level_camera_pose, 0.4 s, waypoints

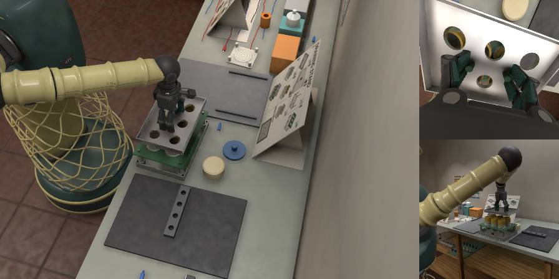R -134 1142 901, 0 100 0, -32 0 -95, 81. Camera 1354, -1 82 58, 100 1 0
R466786475500600500468500405081

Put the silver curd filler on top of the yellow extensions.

R463792484500600500467500406071
